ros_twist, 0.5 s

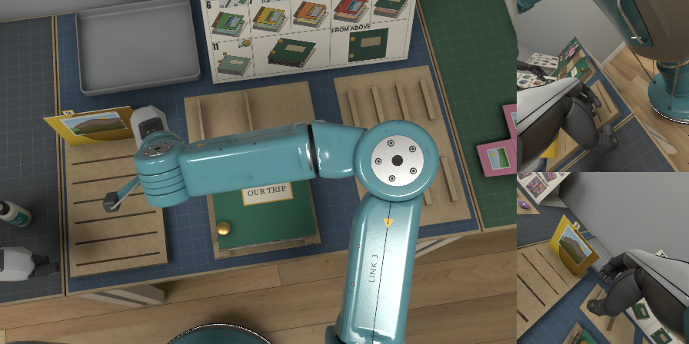R 516 -17 175, 7 0 -100, 98 20 7, 43, tips 15 18 124, 24 75 125, 6 76 125. L 344 227 94, 0 0 -100, -1 100 0, 23, tips 16 -20 106, 17 -73 107, 6 -44 74. Base. Camera 199 -143 979, 29 -4 -95, -14 -99 0

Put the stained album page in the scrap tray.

right_twist: {linear: {x: 0.065, y: 0.110, z: 0.048}, angular: {x: 0.00, y: -0.06, z: -0.20}}
right_gripper: {position: 0.043}
right_thumb: {thumb_x: 0.000, thumb_y: 0.000, thumb_z: 0.000}
right_index: {index_x: 0.000, index_y: 0.000, index_z: 0.000}
right_middle: {middle_x: 0.000, middle_y: 0.000, middle_z: 0.000}
left_twist: {linear: {x: 0.000, y: 0.000, z: 0.000}, angular: {x: 0.00, y: 0.00, z: 0.00}}
left_gripper: {position: 0.023}
left_thumb: {thumb_x: 0.000, thumb_y: 0.000, thumb_z: 0.000}
left_index: {index_x: 0.000, index_y: 0.000, index_z: 0.000}
left_middle: {middle_x: 0.000, middle_y: 0.000, middle_z: 0.000}
cmd_vel: {linear: {x: 0.000, y: 0.000}, angular: {z: 0.000}}
